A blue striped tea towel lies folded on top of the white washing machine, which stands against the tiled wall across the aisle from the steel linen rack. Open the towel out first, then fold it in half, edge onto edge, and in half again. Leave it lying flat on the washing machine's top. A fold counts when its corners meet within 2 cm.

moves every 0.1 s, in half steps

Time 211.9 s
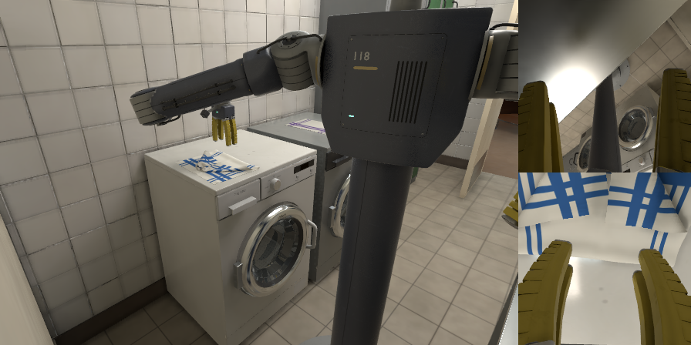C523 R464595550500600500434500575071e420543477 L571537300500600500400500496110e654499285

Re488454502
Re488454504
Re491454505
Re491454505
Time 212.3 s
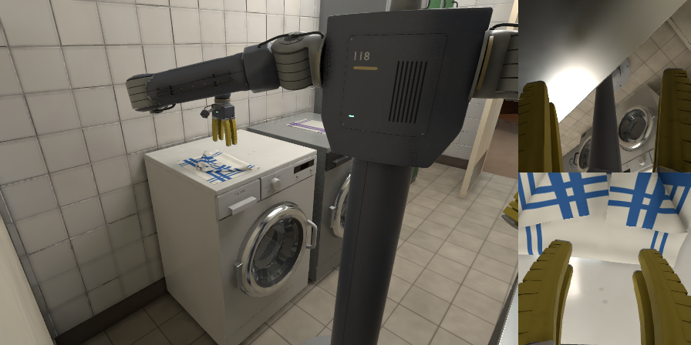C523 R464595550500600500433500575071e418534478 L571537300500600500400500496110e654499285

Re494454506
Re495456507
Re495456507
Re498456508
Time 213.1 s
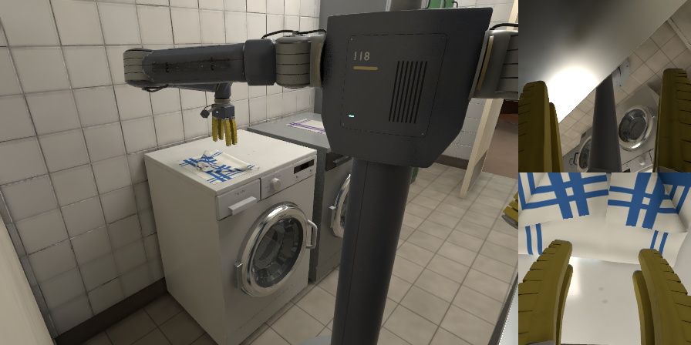C523 R464595550500600500433500575071e416517481 L571537300500600500400500496110e654499285

hold
R506514503500500500539
R515530508
R526550511
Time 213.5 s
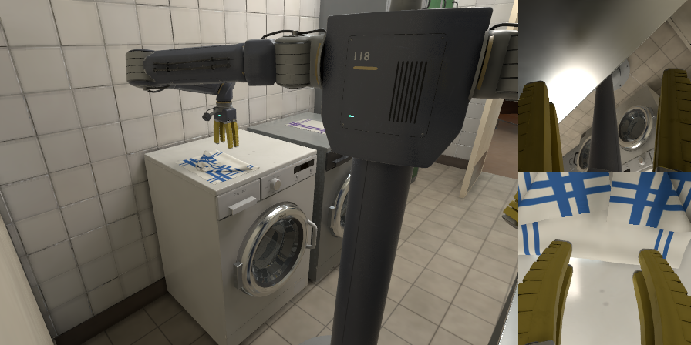C523 R466599551500600500433500575072e417517483 L571537300500600500400500496110e654499285

R534564514
R530568514
R521560509
R511546503501500497500
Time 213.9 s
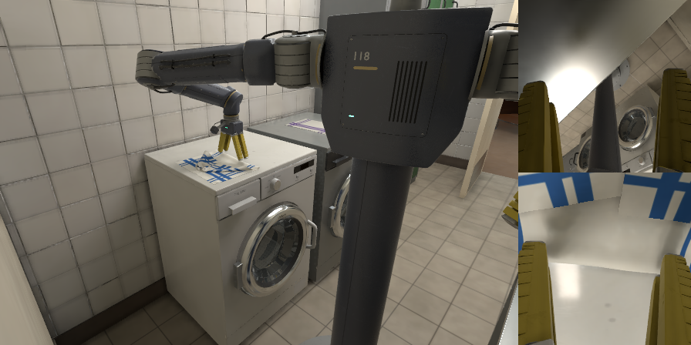C523 R472613554500600500434500575110e420519493 L571537300500600500400500496110e654499285

R504532503
R500522500
R500512500
R500504500
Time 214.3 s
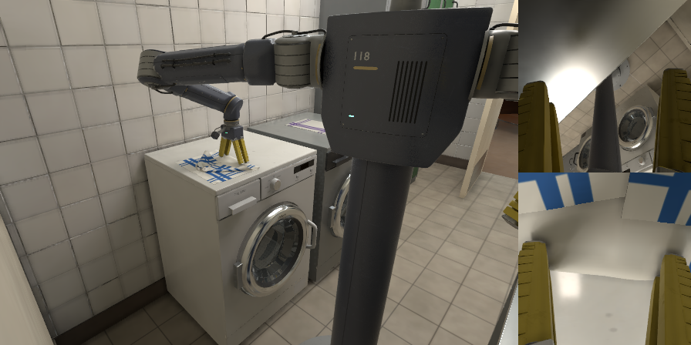C523 R472617554501600500433500575110e421519496 L571537300500600500400500496110e654499285

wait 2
R500502500
R500506500
R495508496
R487508489
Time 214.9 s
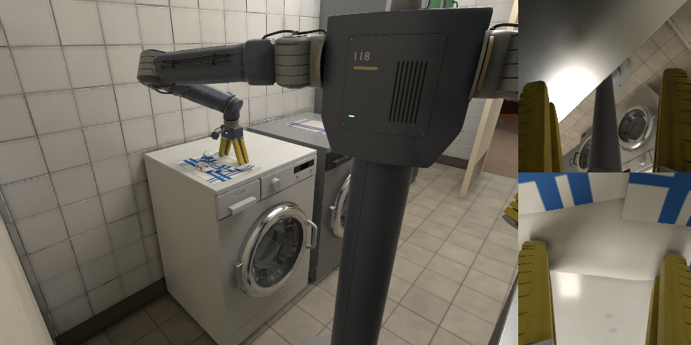C523 R472617553501600500434500575110e421519495 L571537300500600500400500496110e654499285

R473506476
R459506461
R445506448
R434506435498498501500
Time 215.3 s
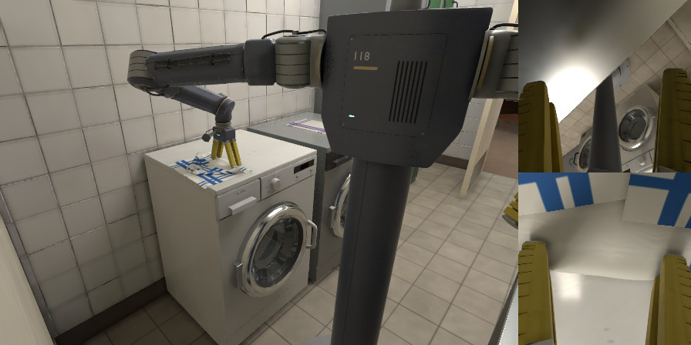C523 R463617545500600500434500575110e417519485 L572537300500600500400500496110e654499285

R429506429
R426506428500498500500
R426506428
R425506427
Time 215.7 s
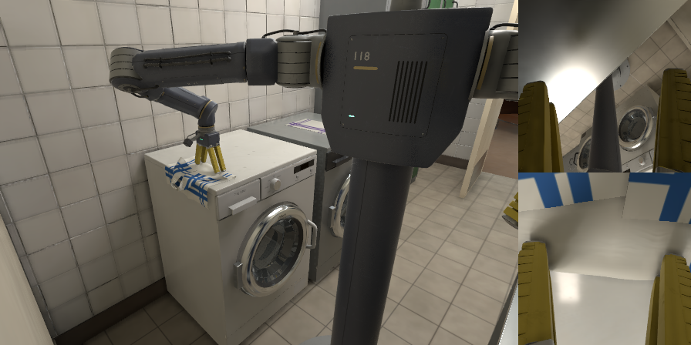C523 R448617530500600500433500574110e413517465 L571537300500600500400500496110e654498285

R431506435498498501500
R440506441
R455506458
R475506475
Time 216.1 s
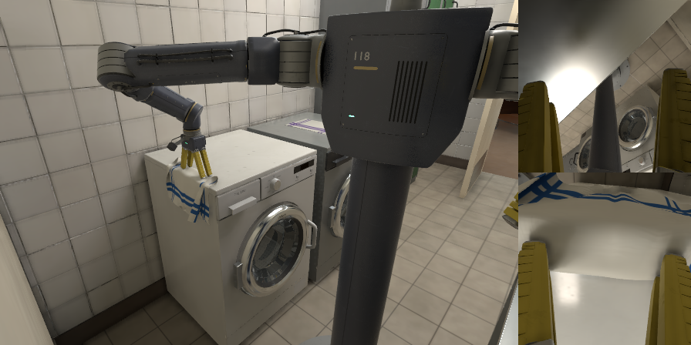C523 R437617520500600500432500574110e413514451 L571537300500600500400500496110e654498285

R501506497
R525506516
R548506536500498500500
R566506551
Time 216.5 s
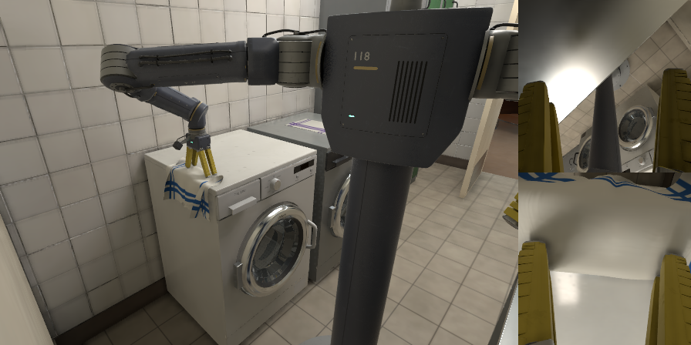C523 R444617525500600500432500573110e413515455 L571537300500600500400500496110e654499285

R577506561
R582506565
R584506564
R584506564500498500500
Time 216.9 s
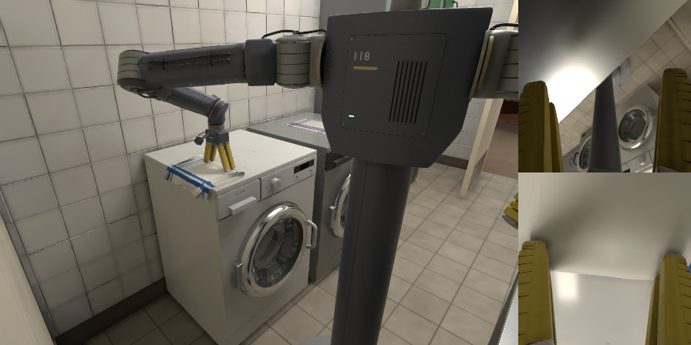C523 R461617538500600500431500573110e415519474 L571537300500600500400500496110e654499285

R577506561
R567506553
R551506541
R536506529
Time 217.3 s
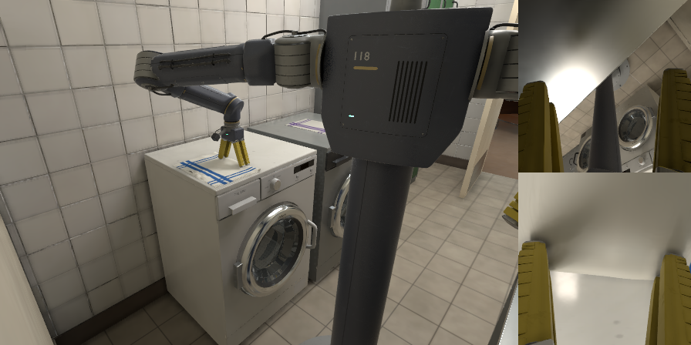C523 R474617549500600500431500572110e420520492 L571537300500600500400500496110e654499285

R520506517
R510506506
hold
hold
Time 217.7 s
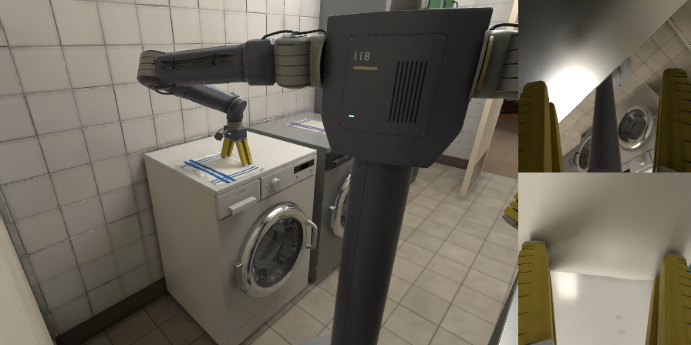C523 R476617550500600500431500572110e421520495 L571537300500600500400500496110e654499285

hold
R499504498500502500500
R501506497500506500500
R504506495500512500500
R506506490500520500500
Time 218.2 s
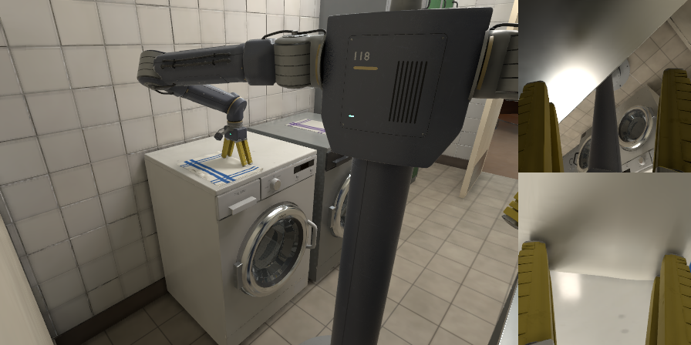C523 R476617550500600500434500575110e421519496 L571537300500600500400500496110e654499285

R509506486500528500500
R512506485500536500500
R512506485500540500500
R512506485500540500500
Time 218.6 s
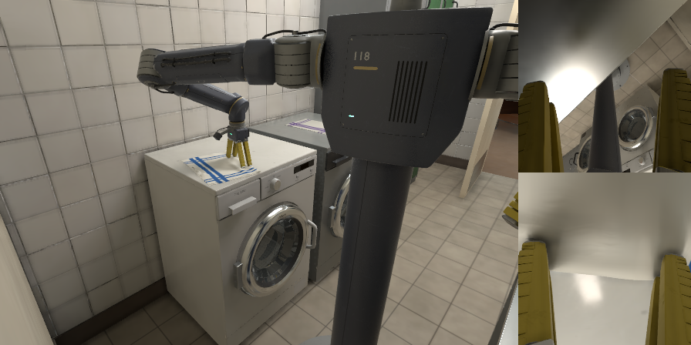C523 R478617547500600500454500589110e421518496 L571537300500600500400500496110e654499285

R512506485500540500500
R512506485500540500500
R512506485500540500500
R514506484500540500500
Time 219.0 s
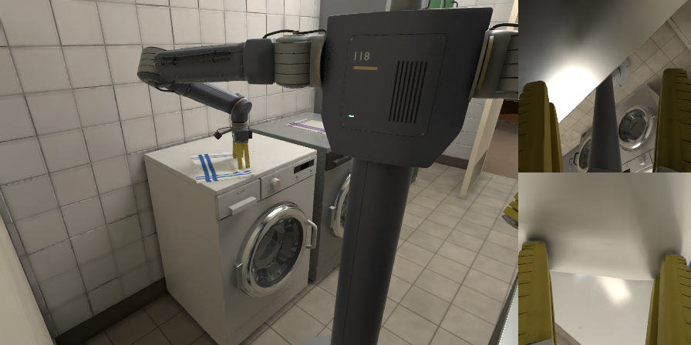C523 R481617544500600500481500598110e421517497 L571537300500600500400500496110e654499285

R512506485500540500500
R511506483500540500500
R511506483500538500500
R512506485500538500500
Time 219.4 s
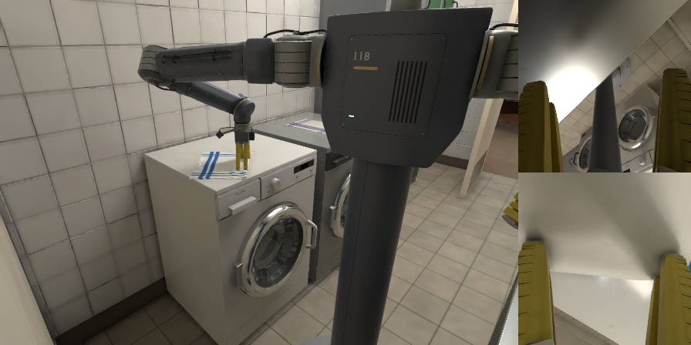C523 R484617541500600500509500600110e422516498 L571537300500600500400500496110e654499285

R512506485500540500500
R512506485500540500500
R512506485500540500500
R512506485500540500500
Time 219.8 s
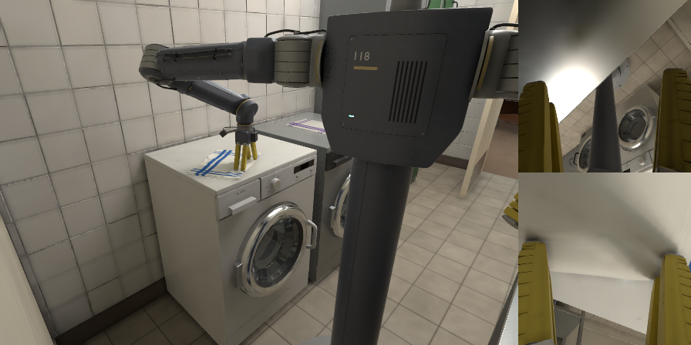C523 R487617538500600500537500593110e423515499 L571537300500600500400500496110e654499285

R512506485500540500500
R512506485499540498500
R512506485499538498500
R510506485500532500500
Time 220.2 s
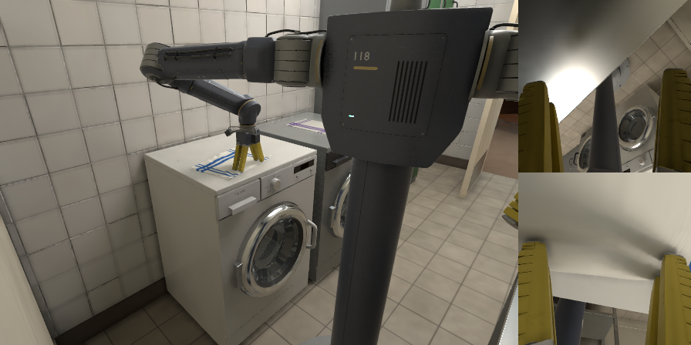C523 R490617535500600500561500579110e423515501 L571537300500600500400500496110e654499285

R508506489500526500500
R505506493500518500500
R502506495500512500500
hold
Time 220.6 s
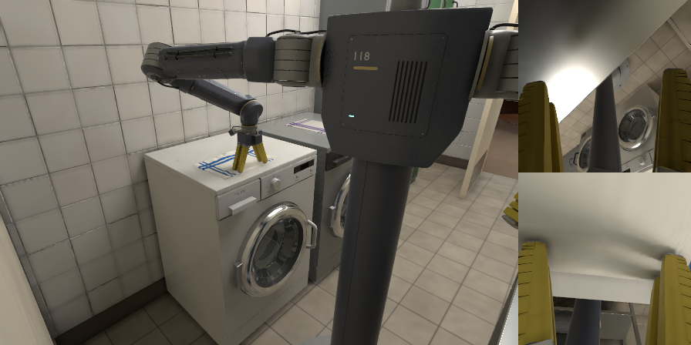C523 R491617534500600500571500570110e424515502 L571537300500600500400500496110e654499285

hold
hold
R500494500
R498482501
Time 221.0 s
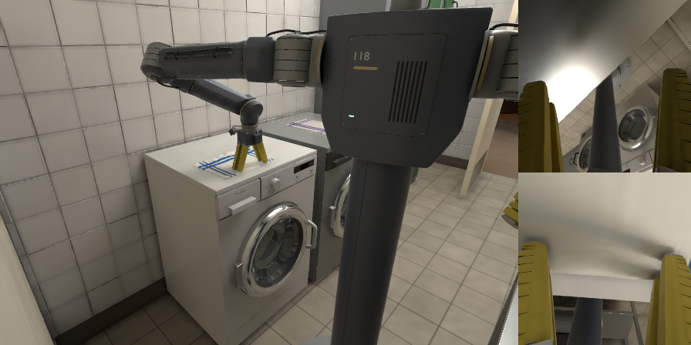C523 R491616534500600500572500570110e423515501 L571537300500600500400500496110e654499285

R498462510
R500444521
R499430537
R498424548
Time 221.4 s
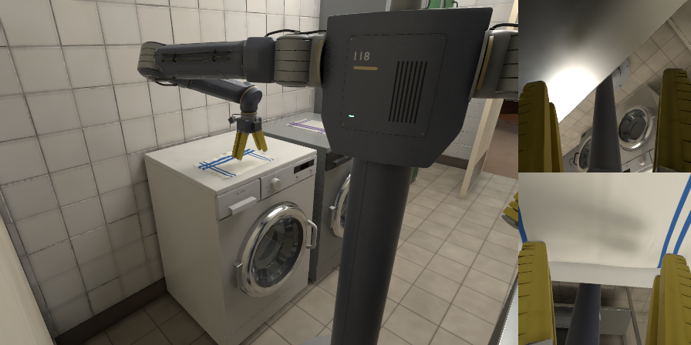C523 R491603539500600500572500569110e422513498 L571537300500600500400500496110e654499285

R498426556
R498434556
R500450543
R499466528
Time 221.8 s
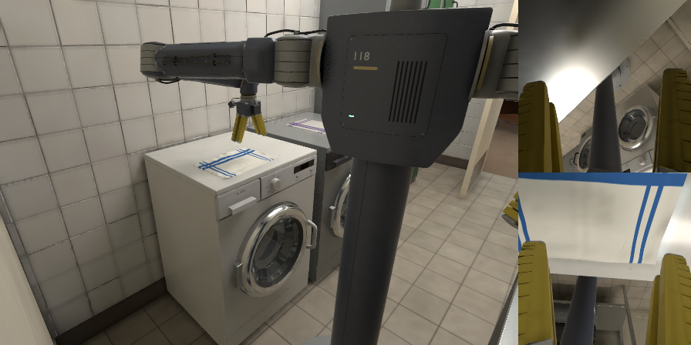C523 R490591549500600500572500569110e422513499 L571537300500600500400500496110e654499285

R499484512
R500496504
hold
hold
R504508512500500500460
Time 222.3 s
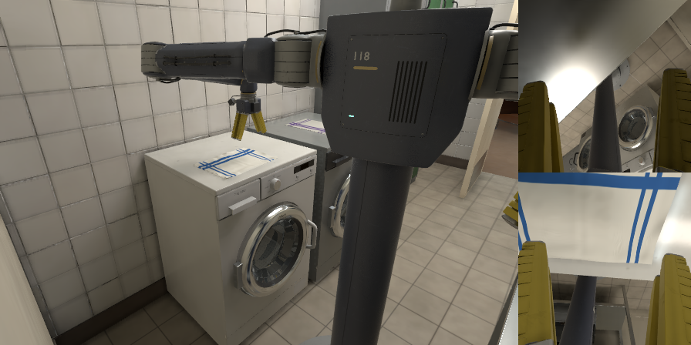C523 R490589550500600500572500569110e423513500 L571537300500600500400500496110e654499285

R511520528499500498460
R518536551499498498460
R524548567500496500500
R527556576501496502500
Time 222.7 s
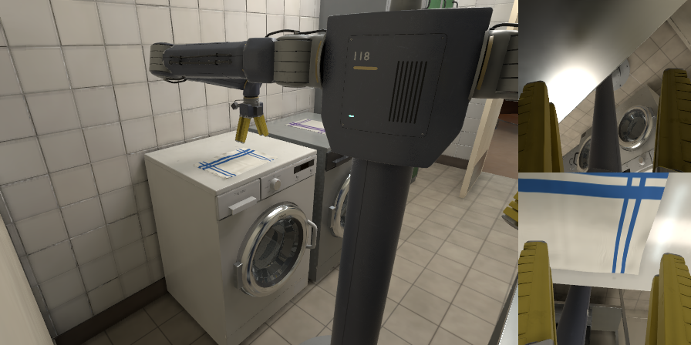C523 R493595558501600499571500570108e428514510 L571537300500600500400500496110e654499285

R528560578503496501460
R524560567502496499460
R517560550502498499460
R508554528502498499465
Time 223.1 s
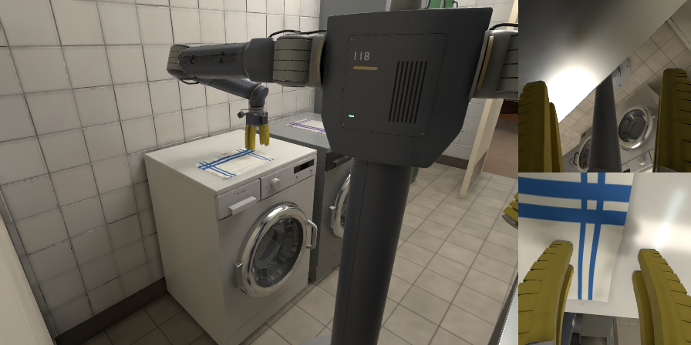C523 R498608573500600499569501572069e438516524 L571537300500600500400500496110e654499285

R503542510
R501526502
R500514500
hold
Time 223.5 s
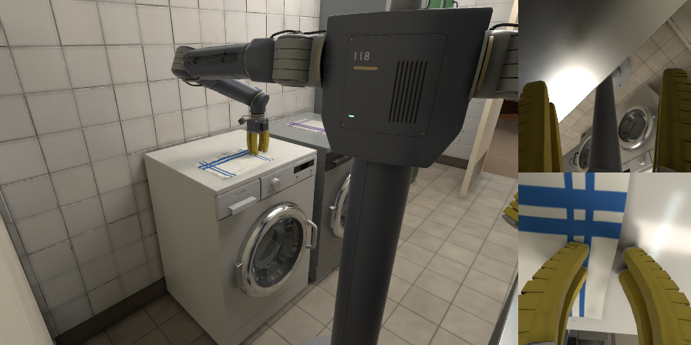C523 R499616576501600499569500573037e440517527 L571537300500600500400500496110e654499285

hold
R494504494500500500462
R489506488
R484508483
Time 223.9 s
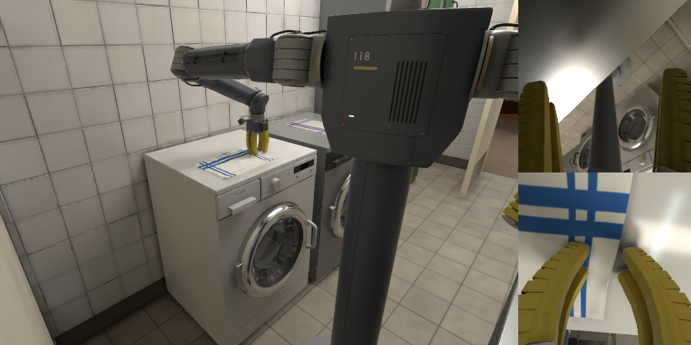C523 R498616575500600499569500573036e439517526 L571537300500600500400500496110e654499285

R483508484
R487508489
hold
hold
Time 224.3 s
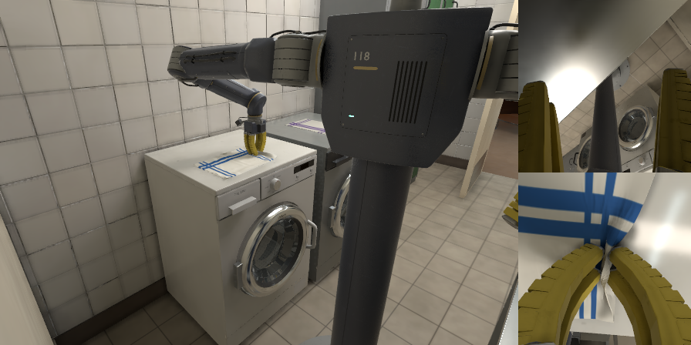C523 R496616572500600499569500573002e437517524 L571537300500600500400500496110e654499285

hold
R499502498
hold
hold
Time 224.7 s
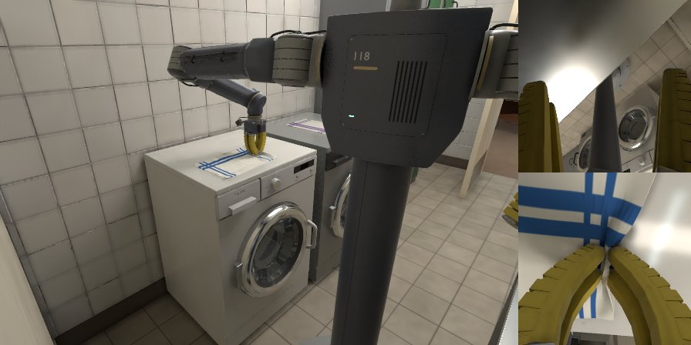C523 R496616572500600500569500573001e437517524 L571537300500600500400500496110e654499285

hold
hold
hold
hold
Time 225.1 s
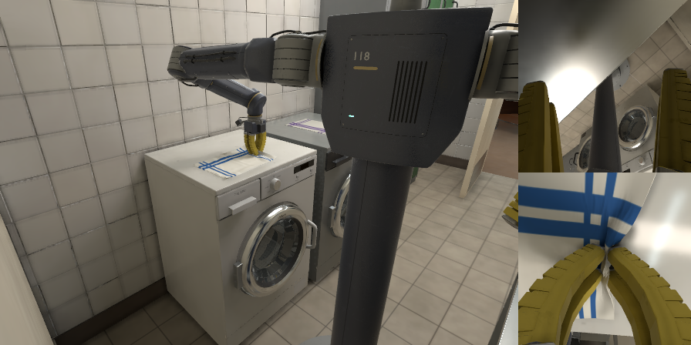C523 R496616572500600500569500573001e437517524 L571537300500600500400500496110e654499285

R498494496
R494480494
R487458489501500502500
R481440481
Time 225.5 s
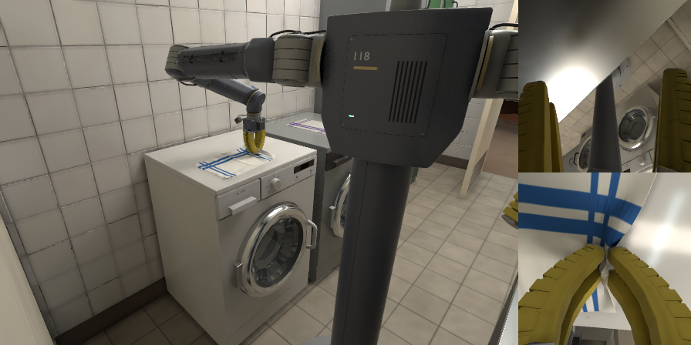C523 R495612571500600500569500572001e435516521 L571537300500600500400500496110e654499285

R474428473
R470426469
R474442473500500500500
R483460482
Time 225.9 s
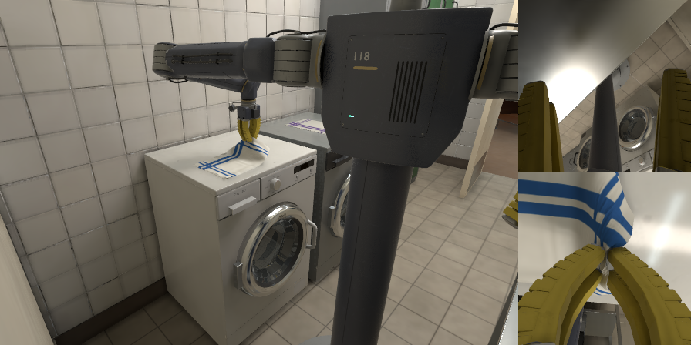C523 R490599566500600500569500573001e428513510 L571537300500600500400500496110e654498285

R491480491
hold
hold
hold
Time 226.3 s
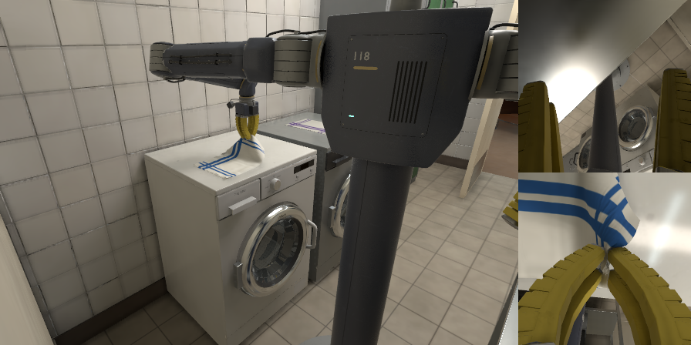C523 R488595564500600500569500573001e427513508 L571537300500600500400500496110e654499285

hold
hold
hold
hold
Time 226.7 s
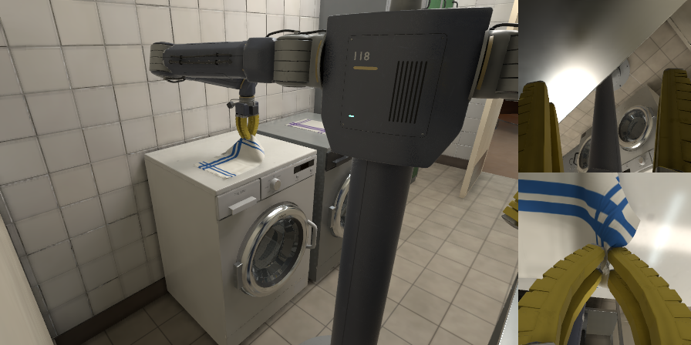C523 R488595564500600500569500573001e427513508 L571537300500600500400500496110e654499285

hold
hold
hold
hold
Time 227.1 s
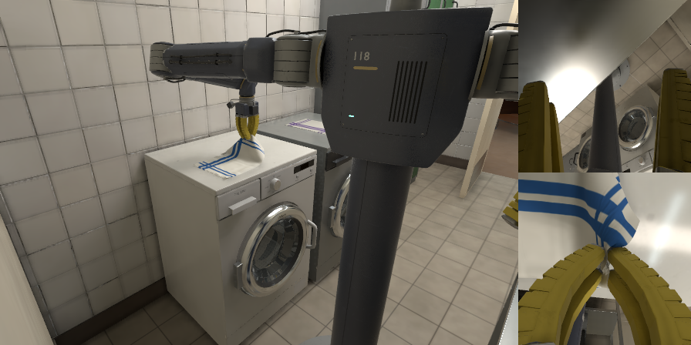C523 R488595564500600500569500573001e427513508 L571537300500600500400500496110e654499285

hold
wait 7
R494492492
R483482482
R468470465
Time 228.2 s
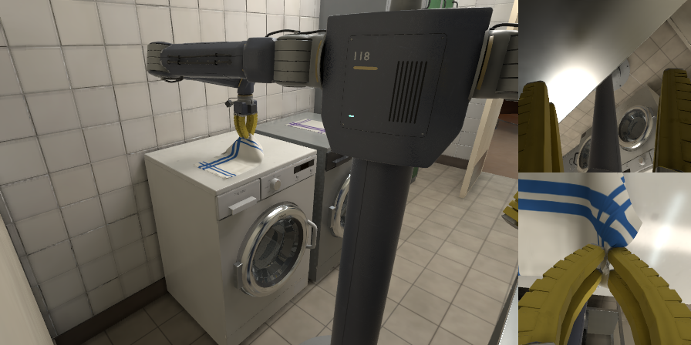C523 R486593561500600500569500573001e425513505 L571537300500600500400500496110e654499285

R455464454e468500431
R446468445
R443482440497500499500
R442508438
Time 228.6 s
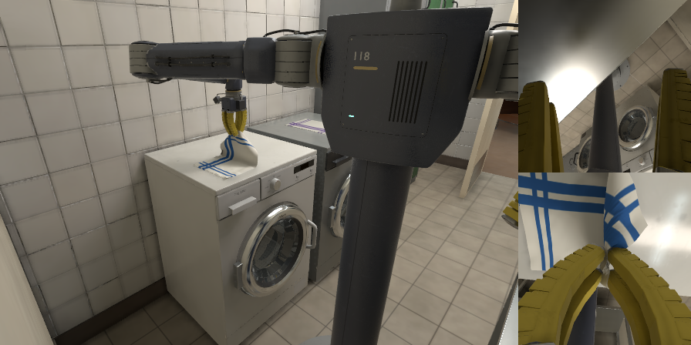C523 R474587549500600500569500573001e418512489 L571537300500600500400500496110e654498285

R444532441
R449550446
R454558452
R459560456e492510450
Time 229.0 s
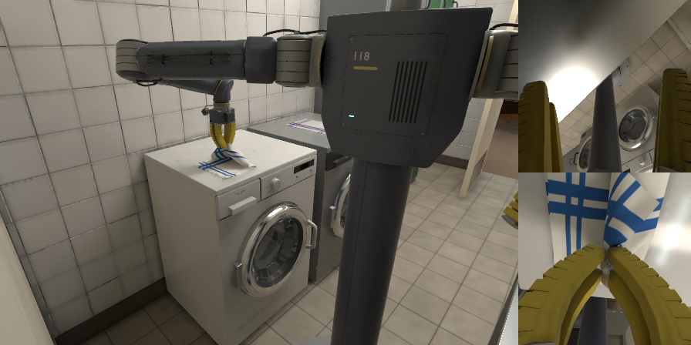C523 R464598538500600499569500573001e415511474 L571537300500600500400500496110e654498285

R463556461
R465550464
R469548467
R473544471
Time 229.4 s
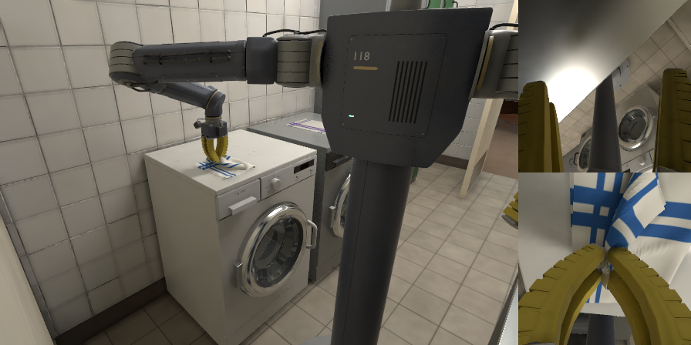C523 R457609530500600499569500573001e413513466 L571537300500600500400500496110e654499285

R479536477
R485526485
R491516491
hold
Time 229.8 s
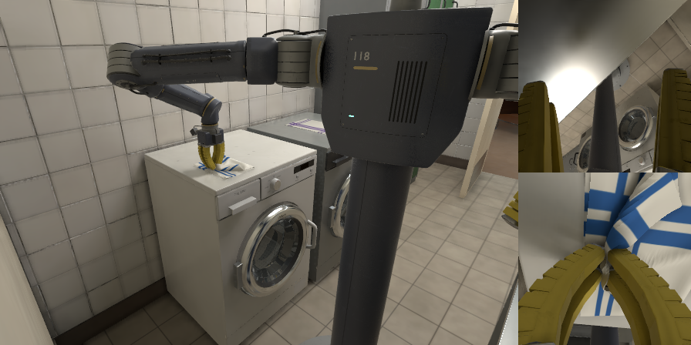C523 R454614528500600499569500573001e413514464 L571537300500600500400500496110e654499285

hold
hold
R500500500
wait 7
R500500500500500500540
R500500500500500500540
R500500500500500500540
R500500500500500500540
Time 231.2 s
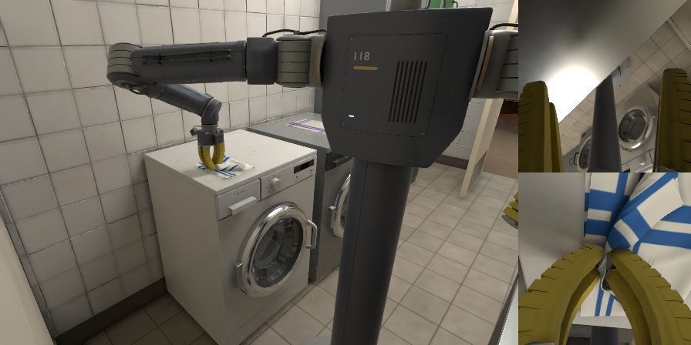C523 R454614528500600499569500573012e413514463 L571537300500600500400500496110e654499285

R500500500500500500540
R500500500500500500540
R500500500500500500540
R500500500500500500535
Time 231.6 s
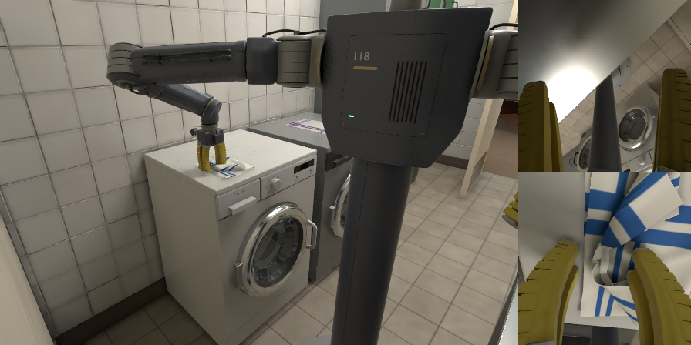C523 R454614528500600499569500573065e413514463 L571537300500600500400500496110e654499285

hold
hold
hold
hold
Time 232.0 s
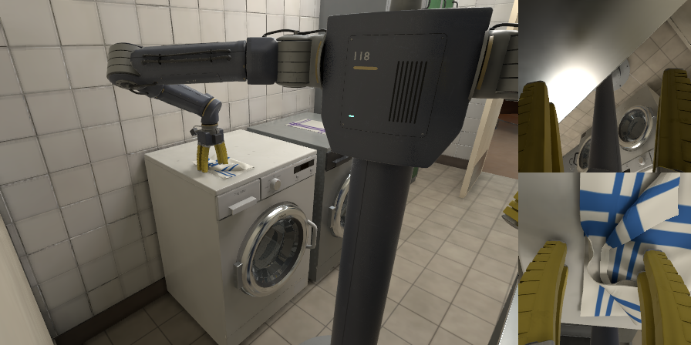C523 R454614528500600499569500573080e413514463 L571537300500600500400500496110e654499285

hold
R500494500
R500484500
R500468500500498500500
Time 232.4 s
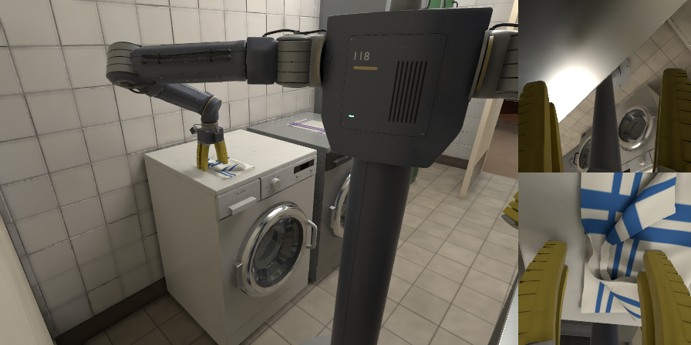C523 R454612527500600499569500573080e413514463 L571537300500600500400500496110e654499285

R501456502502496499500
R505458504503488501500
R508468507500478500500
R510480510500470500500
